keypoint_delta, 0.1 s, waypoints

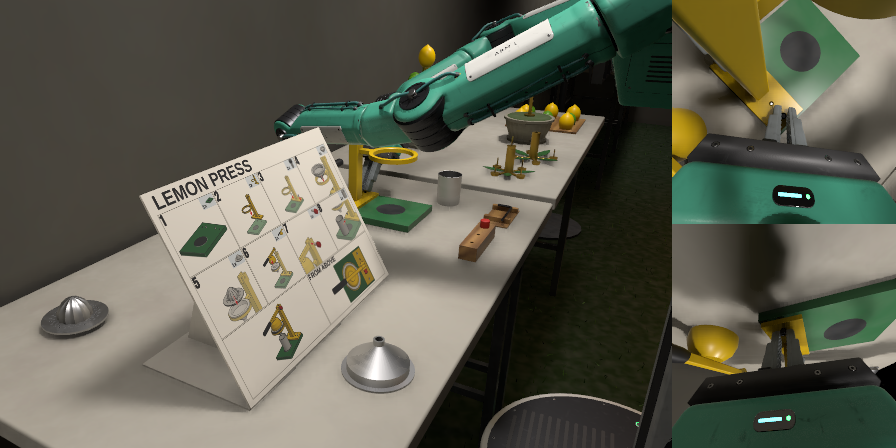R 74 457 1340, -32 86 -41, 81 2 -58, 9. L 20 459 1244, 52 85 6, 14 -1 -99, 9. Base. Camera 500, 0 39 92, 100 0 0

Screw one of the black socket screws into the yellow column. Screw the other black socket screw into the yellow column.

R506501496483501522498500497 L499499512493501466504501495 B500500500
